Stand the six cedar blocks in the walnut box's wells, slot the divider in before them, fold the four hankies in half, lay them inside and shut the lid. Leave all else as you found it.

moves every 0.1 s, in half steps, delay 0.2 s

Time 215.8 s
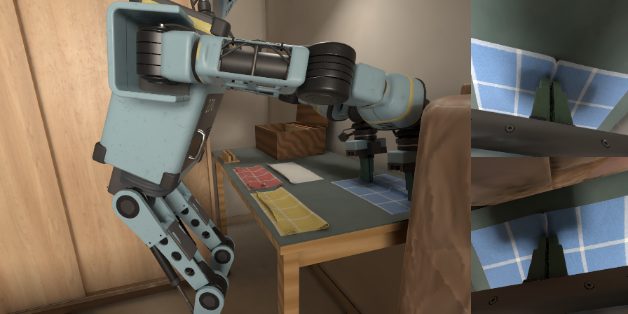C514 R608574394504598483403500477002e540495371 L598574434504598483597500523002e555501506

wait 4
R500498500 L500500500
R500492500 L500494500
R502488500 L500488500
R500486500 L500486500
R498488500 L500488502
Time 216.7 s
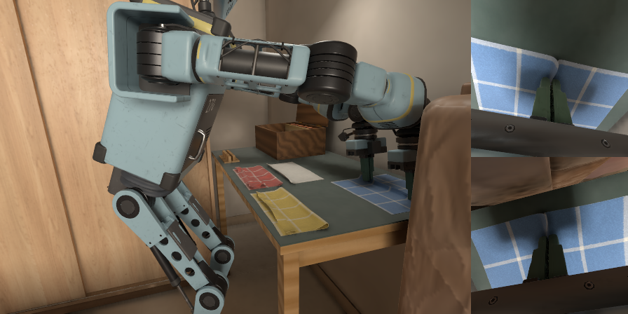C514 R608573394504598483403500477002e540495371 L598573434504598483597500523002e555501506

R498486500 L500486502
R498472502 L500470504
R500456504 L499456506
R499448506 L499448506
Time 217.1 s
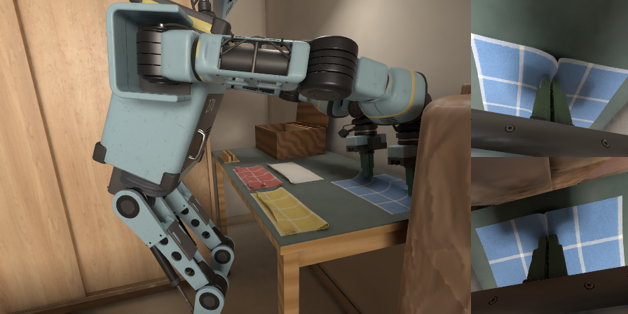C514 R607570394504598483403500477002e540493369 L598570434504598483597500523002e555499507

R497448508 L497450506e507468513
R499448506 L499448506e507464511
R499450506 L497448506
R500450504 L500448504
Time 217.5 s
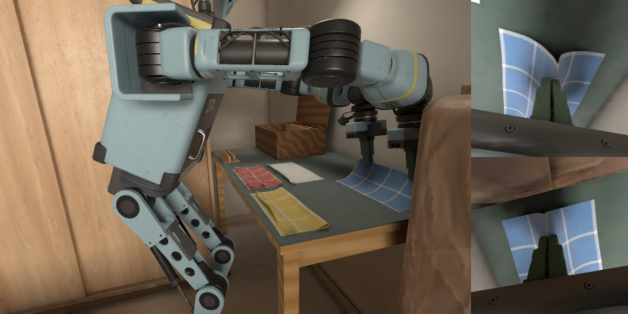C514 R607558396504598483403500477002e541487367 L598559435504598483597500523002e557493510

R497452506 L497452508
R498458520502500496500 L496458522502500498500
R497464534503500492500 L495464536505500494500
R497470540503500492500 L494468542505500492500
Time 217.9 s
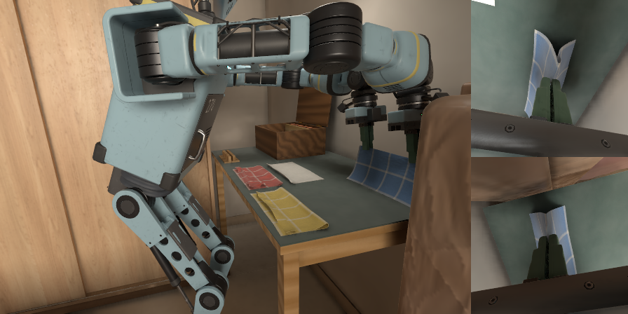C514 R607548397504599483403500477002e540481366 L598548437504598483597500523002e557487513

R496470544505500492500 L494470546505500492500
R497482556507498493500 L495482558507500493500
R498492570507498493500e506490529 L496494572507498493500e491482561
R497500578505500492500 L497500580506498495500
